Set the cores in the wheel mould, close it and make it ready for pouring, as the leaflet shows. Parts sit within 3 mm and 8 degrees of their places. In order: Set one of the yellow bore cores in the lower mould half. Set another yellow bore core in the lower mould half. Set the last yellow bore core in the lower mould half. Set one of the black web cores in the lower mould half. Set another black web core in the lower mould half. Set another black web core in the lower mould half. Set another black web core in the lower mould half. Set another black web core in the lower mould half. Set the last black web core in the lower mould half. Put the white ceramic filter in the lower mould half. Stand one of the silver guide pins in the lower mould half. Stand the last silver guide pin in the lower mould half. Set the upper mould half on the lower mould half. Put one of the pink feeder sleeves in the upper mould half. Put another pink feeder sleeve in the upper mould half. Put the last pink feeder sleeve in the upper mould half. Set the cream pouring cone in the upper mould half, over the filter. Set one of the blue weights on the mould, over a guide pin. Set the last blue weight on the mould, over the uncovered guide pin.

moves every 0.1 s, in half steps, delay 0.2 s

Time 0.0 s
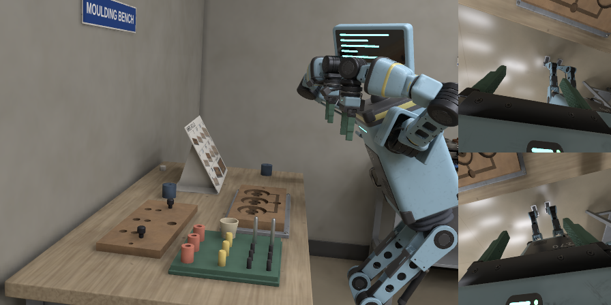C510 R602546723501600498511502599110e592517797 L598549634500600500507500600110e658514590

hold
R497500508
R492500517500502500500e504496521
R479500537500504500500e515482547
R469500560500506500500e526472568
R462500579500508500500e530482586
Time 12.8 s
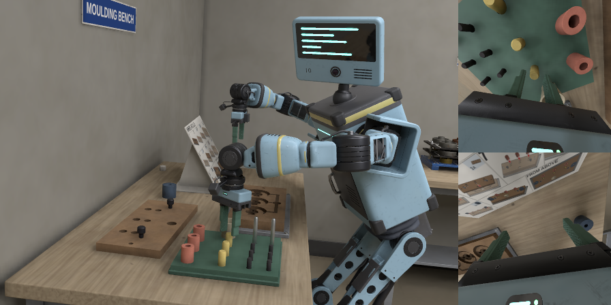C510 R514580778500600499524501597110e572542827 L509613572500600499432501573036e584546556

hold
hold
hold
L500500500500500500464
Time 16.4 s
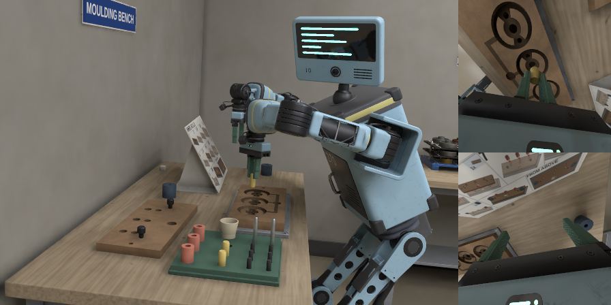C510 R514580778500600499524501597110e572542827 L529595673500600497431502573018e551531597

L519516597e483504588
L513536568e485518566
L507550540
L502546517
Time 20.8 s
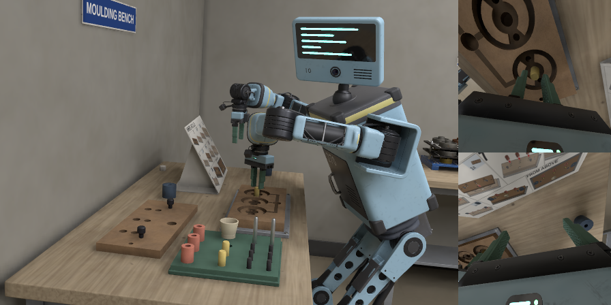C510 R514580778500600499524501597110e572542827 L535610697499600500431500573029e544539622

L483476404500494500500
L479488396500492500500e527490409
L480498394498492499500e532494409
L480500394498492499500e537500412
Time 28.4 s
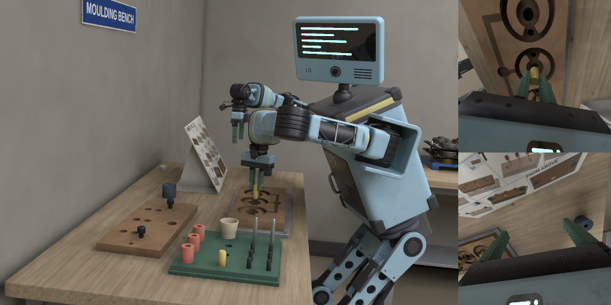C510 R514580778500600499524501597110e572542827 L532608670499600498411500545018e550536598

hold
hold
hold
L498504499
L498508499
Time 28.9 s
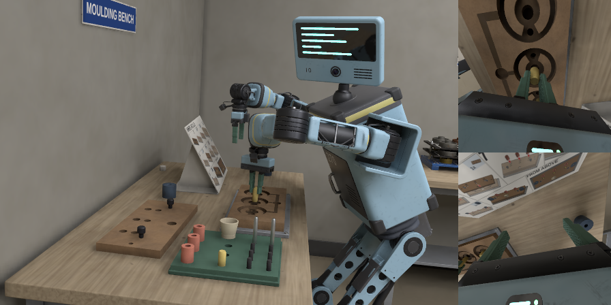C510 R514580778500600499524501597110e572542827 L532609670499600498411500545018e550537598

L498510499
L500510500
L500510500
L500510500499500502500
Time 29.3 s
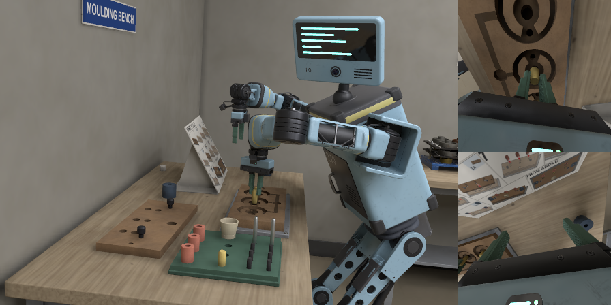C510 R514580778500600499524501597110e572542827 L531611670499600498411500545018e550538598

L500510500e498500506
L500512500e498500506
L498512499
L498510499
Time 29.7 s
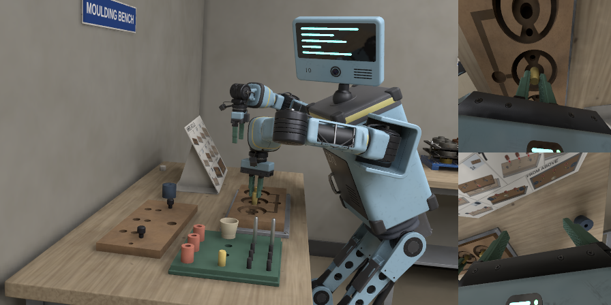C510 R514580779500600499524501597110e572542827 L531613670498600498411499545018e549538598

L498510499
L500510500
L500508500
hold
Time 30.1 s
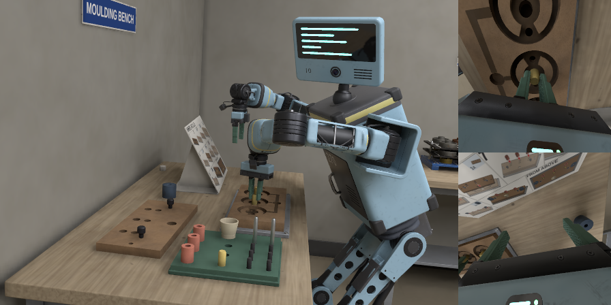C510 R514580779500600499524501597110e572542827 L531616670498600498411500545018e549539598

hold
L500500500
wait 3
L500500500500500500514
L500500500500500500511
hold
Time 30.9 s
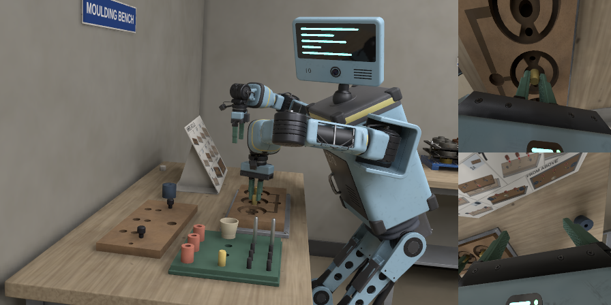C510 R514580778500600499524501597110e572542827 L531616670498600498411499545018e549540599

hold
L500496500
L500488500
L500474497
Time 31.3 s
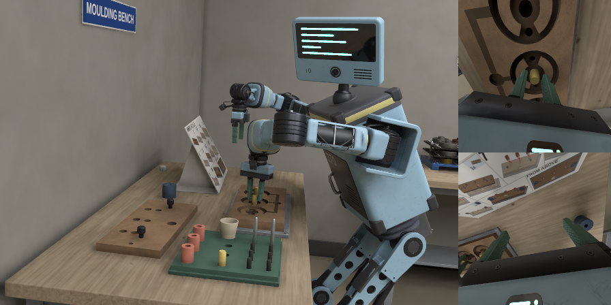C510 R514580778500600499524501597110e572542827 L531616670498600498411499545029e549540599

L498456493
L492446481500500500507
L482450454501498498500
L470460427501496498500
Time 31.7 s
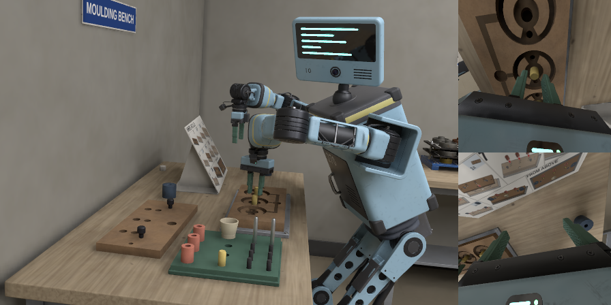C510 R514580778500600499524501597110e572542827 L531609669498600498411499545029e550537597

L464476409500496500500
L463490401500496500500e540500435
L461498397498496499500e541500440
L461498397498496499500
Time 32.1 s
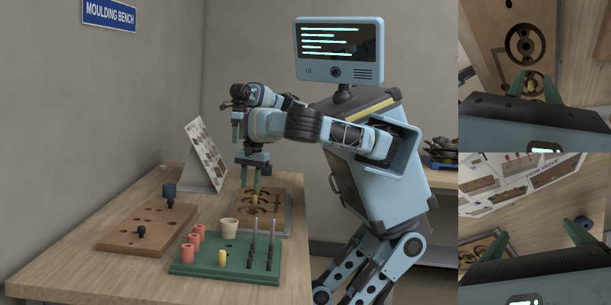C510 R514580778500600499524501597110e572542827 L524602653499600498410499543036e556534586

L465502395500496500500
L468500394500496500500
L470500394500496500500
L472500395500496500500e536506462
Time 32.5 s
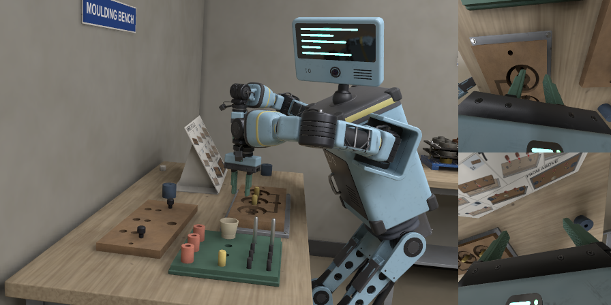C510 R514580779500600499524501597110e572542827 L516601630499600498408500540036e565535573

L475500395500496500500e536504467
L479500393500496500500e533506470
L482502393500496500500e531508473
L482500393500496500500
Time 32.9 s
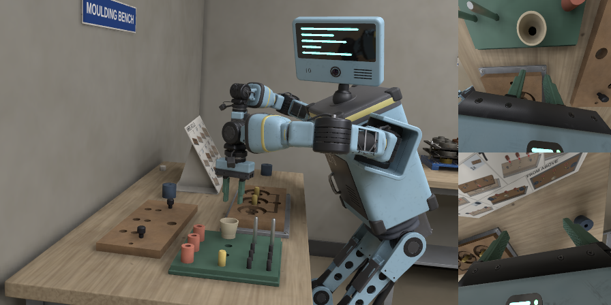C510 R514580779500600499524501597110e572542827 L510601607500600499407500538036e573537565

L486498391500496500500
L488500390500496500500
L490500391499496502500
L493500391499496502500
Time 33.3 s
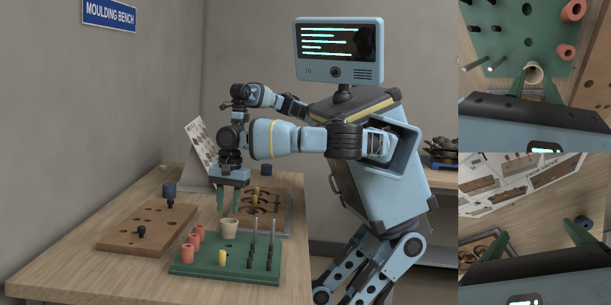C510 R514580778500600499524501597110e572542827 L507601583500600499406501535036e579540560

L496500391500496500500e510504493
L498502390500496500500e504500498
L499504393499496502500
L499512403497496500500
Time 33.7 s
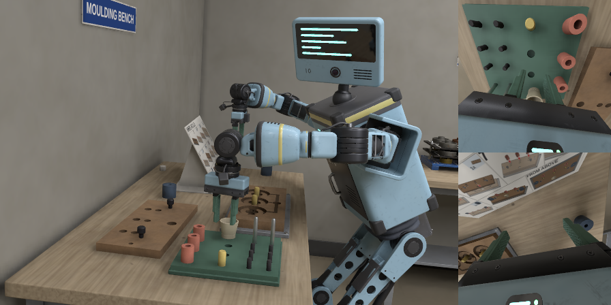C510 R514580778500600499524501597110e572542827 L505601560500600499405500532036e583542557

L499528426498496499500
L498530453
L499532479
L499524494
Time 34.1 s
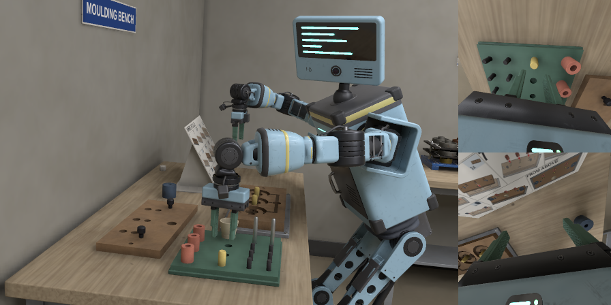C510 R514580778500600499524501597110e572542827 L505605541501600499404501529036e581544558

L500512500
hold
hold
hold
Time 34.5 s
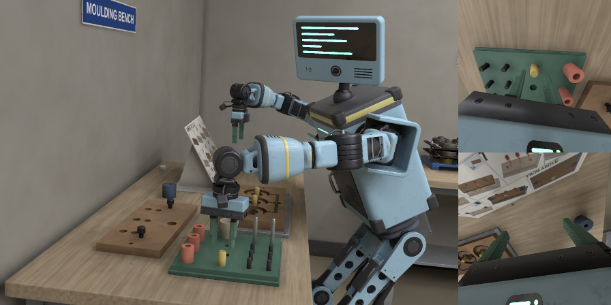C510 R514580778500600499524501597110e572542827 L505609539500600499404501529036e580546558

hold
L500508500
L500516500
L502526501
L500530503
L500526500
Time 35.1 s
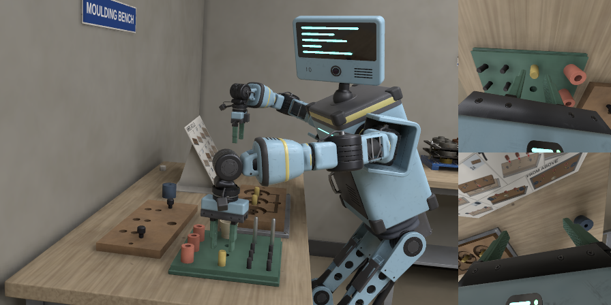C510 R514580778500600499524501597110e572542827 L505611539500600499404501529036e580547558

L498518499
L500510500
hold
hold
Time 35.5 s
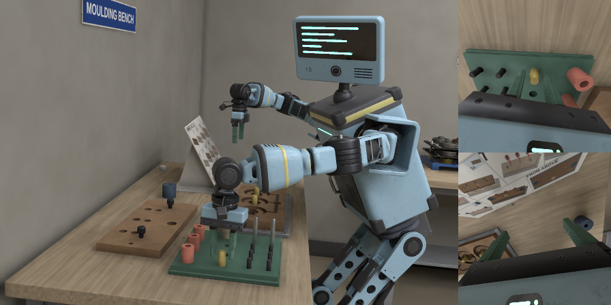C510 R514580778500600499524501597110e572542827 L505616540500600499404501529036e580549559

L500500500500500500464
hold
hold
hold
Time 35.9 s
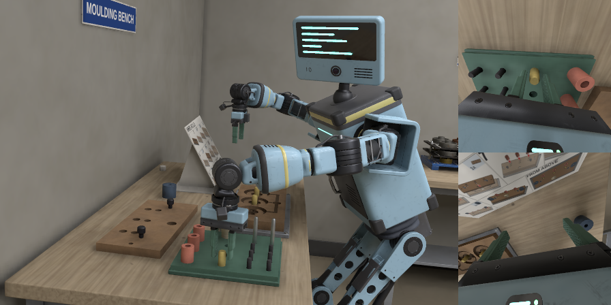C510 R514580778500600499524501597110e572542827 L505617540500600499404501529024e580550558

hold
hold
L500488500
L500474500
L502454504
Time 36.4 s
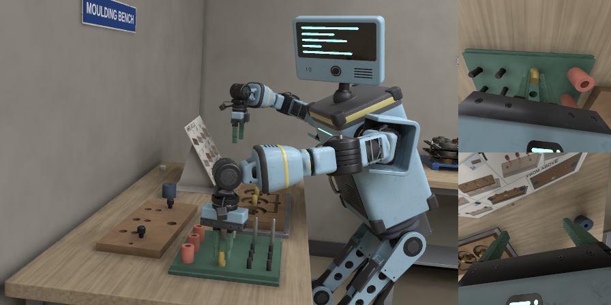C510 R514580778500600499524501597110e572542827 L505617540501600499404501529018e580550559

L503440512
L508428536
L512428560
L520446583e528468486
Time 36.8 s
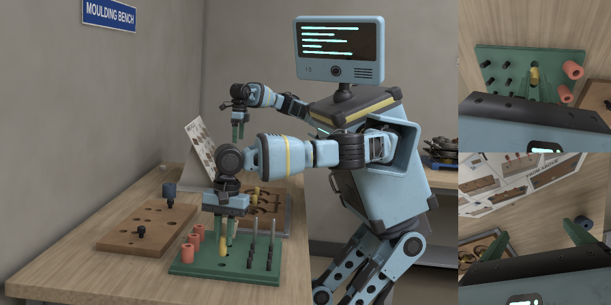C510 R514580778500600499524501597110e572542827 L506606542500600499404501529018e581546558

L523468598
L524486607
L523496608
L523500608
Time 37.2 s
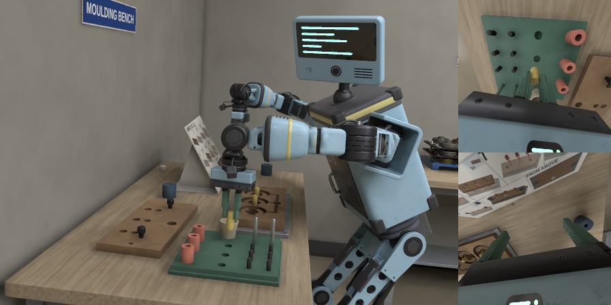C510 R514580779500600499524501597110e572542827 L510595560500600498404500529018e587540555

L523500608e495490506
L524500609e488488509
L524500609e480492513
L523500608e474488518
